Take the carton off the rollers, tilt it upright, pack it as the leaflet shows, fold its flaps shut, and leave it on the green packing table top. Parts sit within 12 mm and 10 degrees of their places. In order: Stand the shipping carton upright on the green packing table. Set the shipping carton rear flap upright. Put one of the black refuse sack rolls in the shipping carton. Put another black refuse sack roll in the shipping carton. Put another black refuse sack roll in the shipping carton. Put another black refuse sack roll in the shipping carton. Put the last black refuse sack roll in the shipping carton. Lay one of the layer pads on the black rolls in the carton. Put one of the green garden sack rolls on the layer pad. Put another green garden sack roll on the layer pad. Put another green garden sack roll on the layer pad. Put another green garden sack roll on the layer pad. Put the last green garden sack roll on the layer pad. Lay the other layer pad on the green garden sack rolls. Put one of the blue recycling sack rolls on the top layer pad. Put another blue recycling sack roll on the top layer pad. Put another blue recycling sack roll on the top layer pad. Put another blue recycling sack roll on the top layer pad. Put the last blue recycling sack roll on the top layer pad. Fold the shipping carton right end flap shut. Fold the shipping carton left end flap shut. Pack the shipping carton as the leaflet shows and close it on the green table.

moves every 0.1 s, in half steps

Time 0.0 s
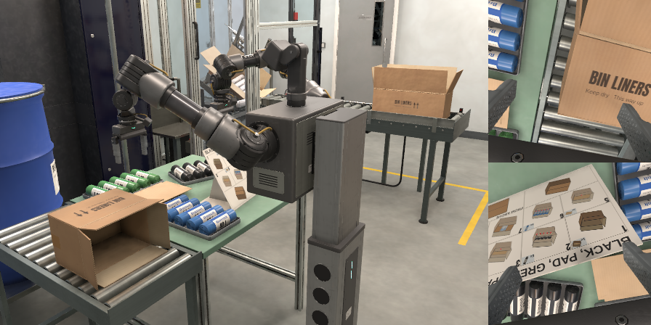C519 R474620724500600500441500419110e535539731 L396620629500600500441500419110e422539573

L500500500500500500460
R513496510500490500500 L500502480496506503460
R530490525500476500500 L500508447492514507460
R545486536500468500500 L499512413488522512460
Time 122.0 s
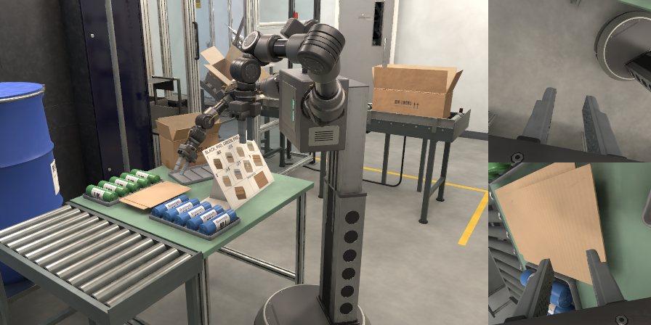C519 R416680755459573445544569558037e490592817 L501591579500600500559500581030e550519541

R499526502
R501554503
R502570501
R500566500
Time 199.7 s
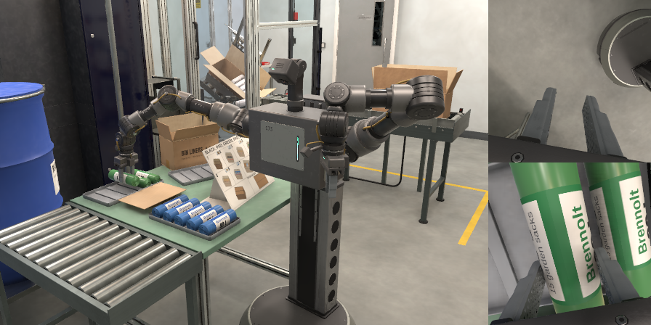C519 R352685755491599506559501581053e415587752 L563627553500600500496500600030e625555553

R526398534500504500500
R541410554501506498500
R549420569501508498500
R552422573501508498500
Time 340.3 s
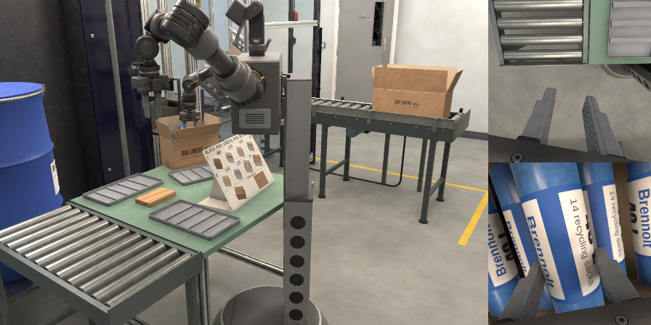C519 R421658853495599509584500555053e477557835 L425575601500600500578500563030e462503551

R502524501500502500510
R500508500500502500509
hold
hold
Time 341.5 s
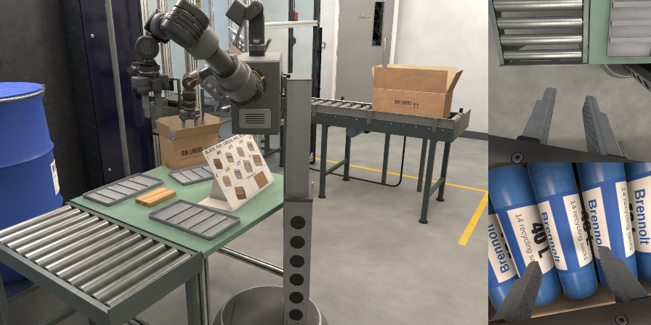C519 R420652853494599509584500554062e477556835 L425575601500600500578500563030e462503551

R467412480505500504460
R442418468511500505460
R419432460515500507460
R404446455515500509469
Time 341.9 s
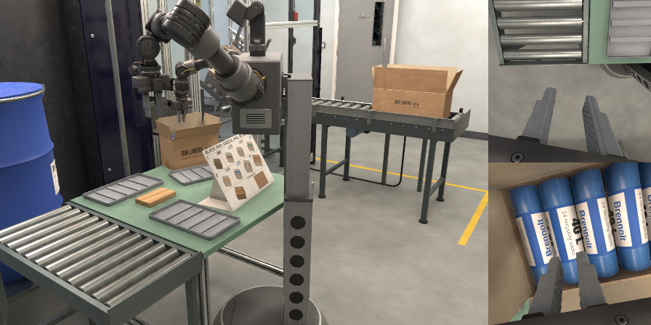C519 R410638848490598516584500554016e474549833 L426574601500600500578500563030e462503551

R402456454515500509500
R398468453517500510500
R398484453519500511500
R406508456516500512500
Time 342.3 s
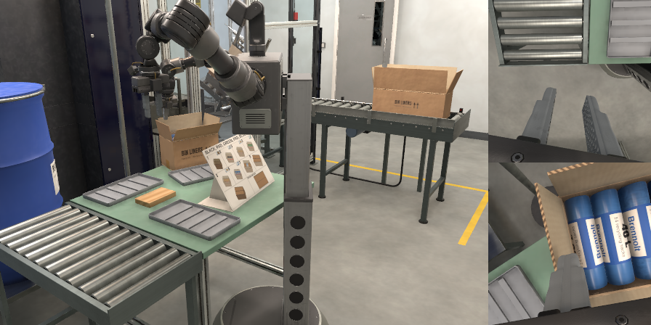C519 R388631837482594528584499554000e459546824 L425575601500600500578500563030e462503551

R424528465513500510500
R467548487
R510556511504500502500e503522504
R550540534e539510534
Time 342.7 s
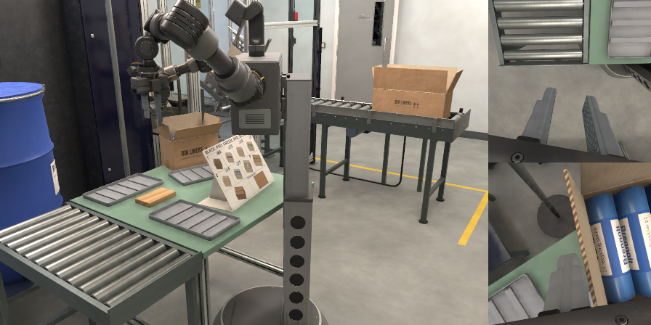C519 R382641836480592533584499554000e451551818 L425575601500600500578500563030e462503551

R567516545
R575510548
R572524545
R562542538
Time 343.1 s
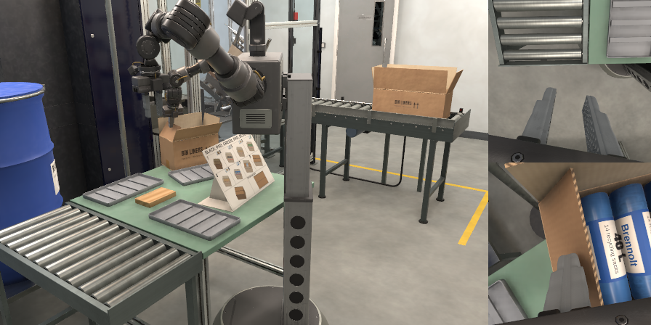C519 R397645845479592533584500554000e463552828 L425575601500600500578500563030e462503551

R551556533
R536560523
R524554515
R512538508
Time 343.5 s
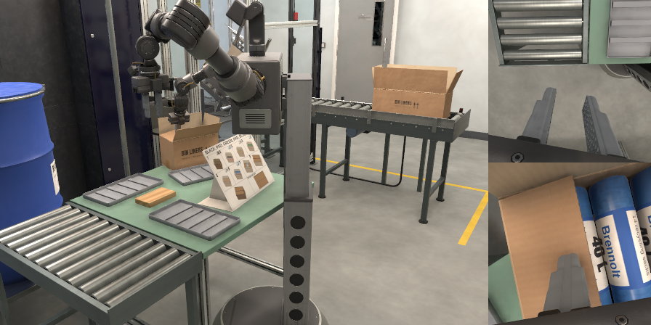C519 R403656849479592533584500554000e469558831 L425575601500600500578500563030e462503551

R505524503
R502510501
hold
hold
hold
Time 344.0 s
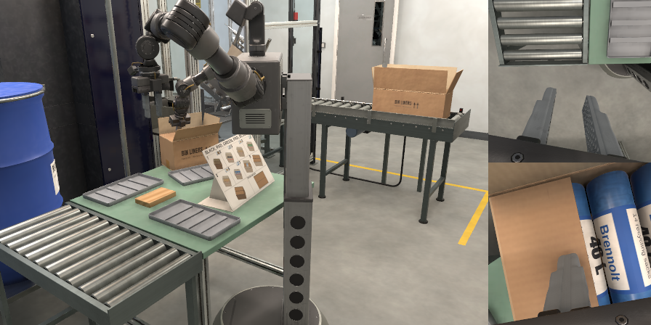C519 R404658849479592533584500554000e469560831 L425575601500600500578500563030e462503551

R500468500
R502438501
R519416511496500498500e534450516
R542418524494500495500e547456522
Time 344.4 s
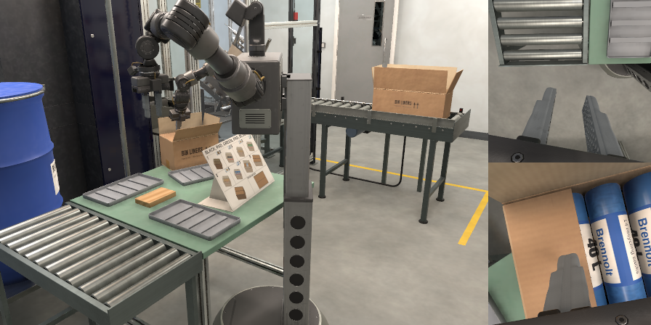C519 R405648850479593532584500554000e473554833 L425575601500600500578500563030e462503551

R565434541488500492500e566474529
R580454555485500491500e574496530
R590466562483500490500
R590470562485500489500
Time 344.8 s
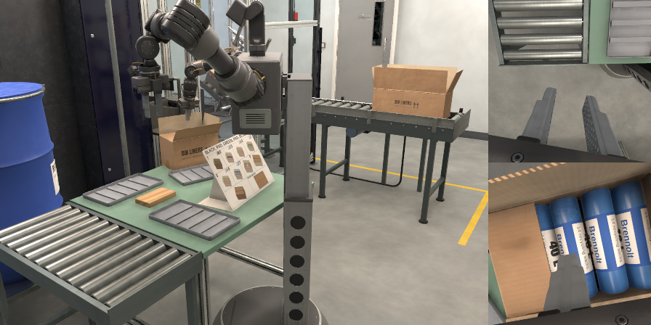C519 R420637860485596523584500554000e487551839 L425575601500600500578500563030e462503551

R589472559485500489500
R590474557484500488500
R595480557484500488500
R594488559484500488500
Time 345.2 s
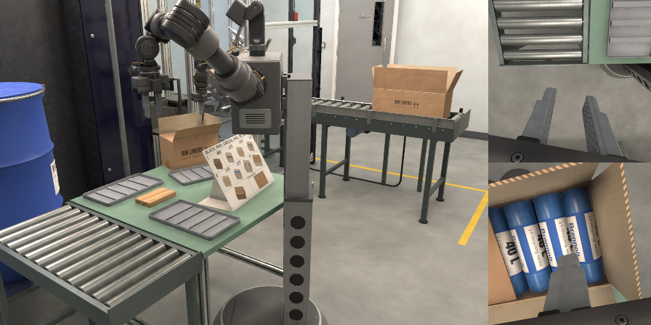C519 R438632872492599512584500555000e498551841 L425575601500600500578500563030e462503551

R595496562484500488500
R591506560484500488500
R566534542488500492500
R534556522494500495500
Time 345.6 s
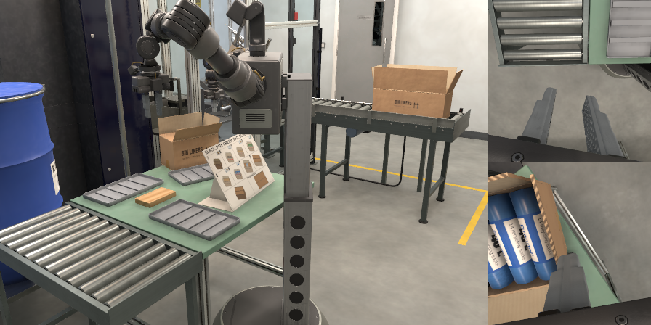C519 R456634883499600501584501555000e499552842 L425574601500600500578500563030e462503551

R490552493
R454532472
R435514459
R431508454
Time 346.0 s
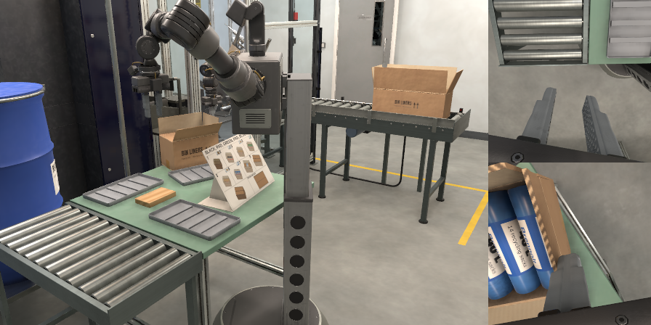C519 R450642879500600500584500555000e493555840 L425575601500600500578500563030e462503551

R433514455
R436530457e452502489
R444548463e452514484
R454558470
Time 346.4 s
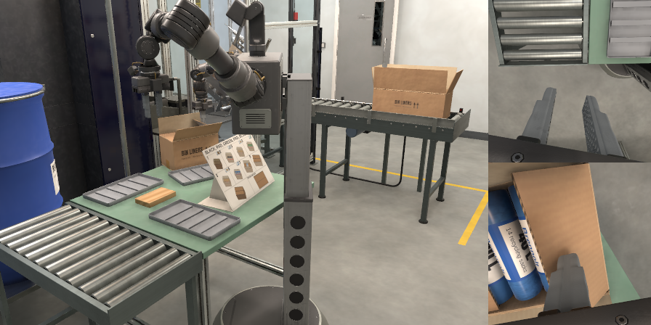C519 R437647871500600500584500555000e484556838 L425575601500600500578500563030e462503551

R472558480
R483550490
R493536497
R496522498
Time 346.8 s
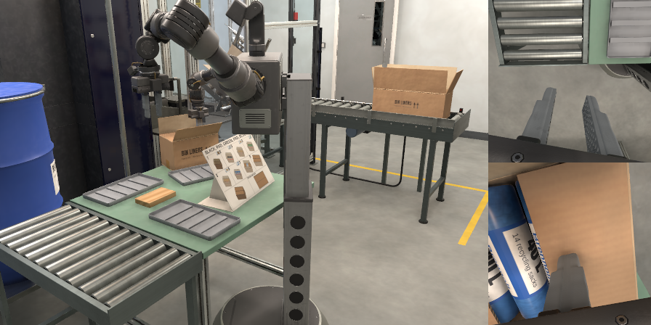C519 R432658868500600500584500555000e478562835 L425575601500600500578500563030e462503551

hold
R500502500
hold
hold
R500474500
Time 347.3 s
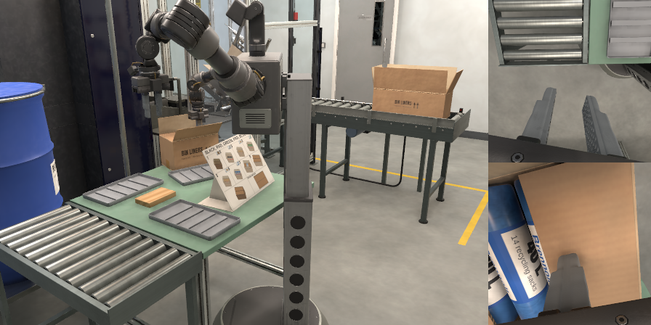C519 R432659868500600500584500555000e478563835 L425575601500600500578500563030e462503551

R498446499
R491420505504500502500
R479412512507500503500
R458416524512500508500
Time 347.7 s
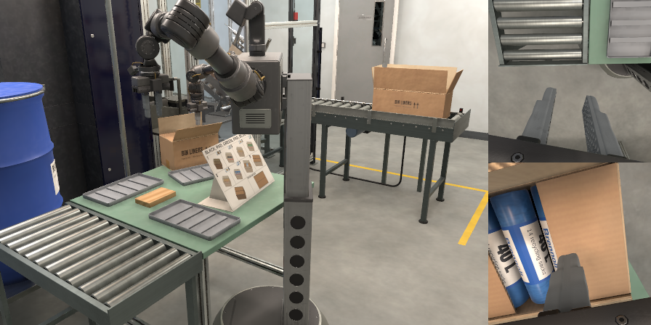C519 R430645869498600502584500555000e480556836 L425575601500600500578500563030e462503551

R440428534517500510500
R425442542523500513500
R416452547525500516500
R412468552527500517500
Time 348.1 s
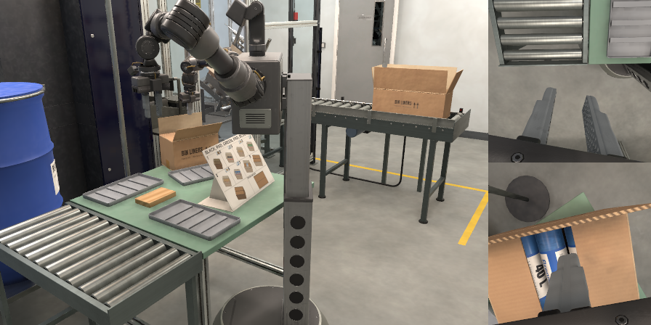C519 R416632877489598516584500555000e473551833 L425575601500600500578500563030e462503551

R414484552527502517500
R427504543522500515500
R445518532517500510500
R470518517510500507500
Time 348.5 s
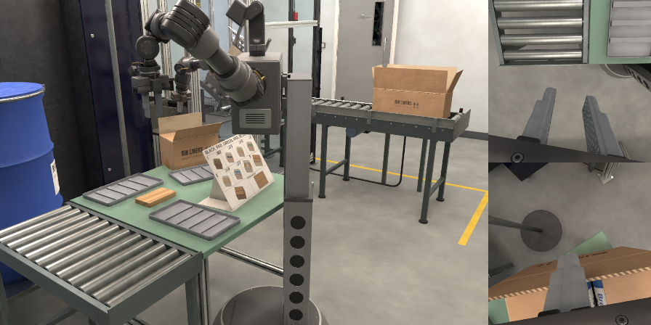C519 R402632885480593530584500554000e463554827 L425575601500600500578500563030e462503551

hold
hold
R502498501
hold
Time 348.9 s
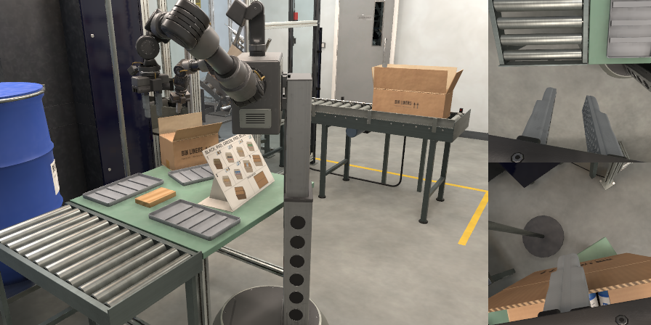C519 R401633886479592532584500554000e463555827 L425575601500600500578500563030e462503551

R498500499
hold
hold
R500500500
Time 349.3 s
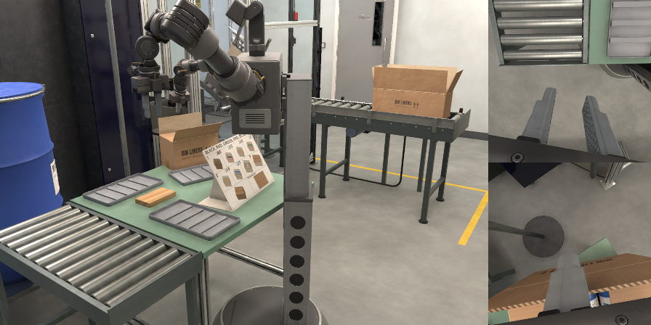C519 R400633886479592532584500554000e463555827 L425575601500600500578500563030e462503551

R500500500
hold
hold
R503528493
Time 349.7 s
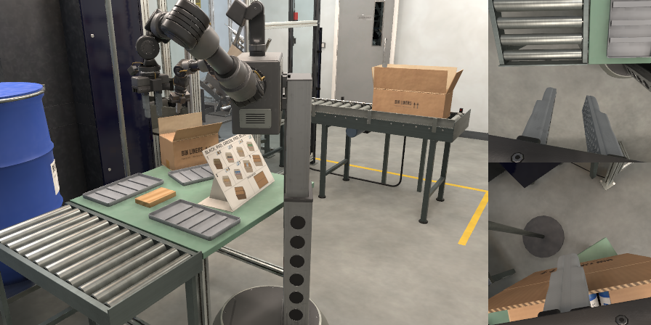C519 R400633886479592532584500554000e462556827 L425575601500600500578500563030e462503551

R509552485
R526546464e554502532
R540520443e577480543 Le499500502
R548512430
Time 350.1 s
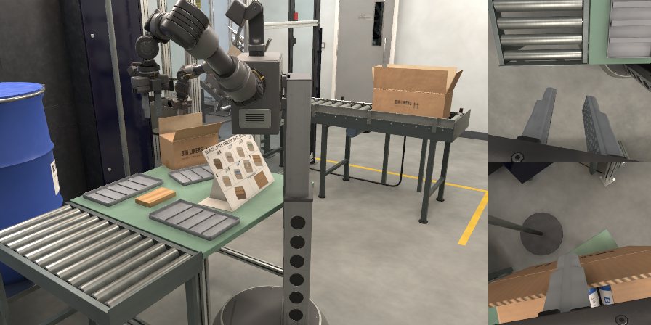C519 R404641880479592533584500554000e471556832 L425575601500600500578500563030e462503551

R549520428
R540538437
R532554446
R522562462
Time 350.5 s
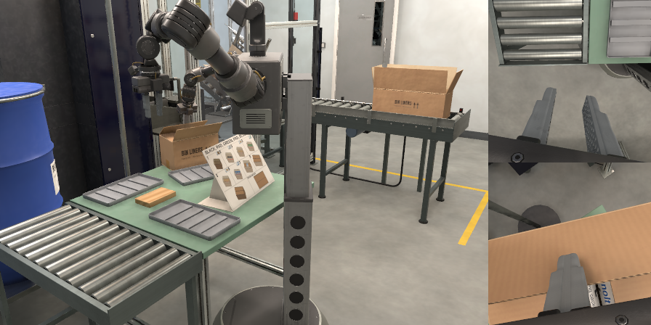C519 R413647867479592533584500554000e482557837 L425575601500600500578500563030e462503551

R515558476
R510540489
R505522494
R502510496
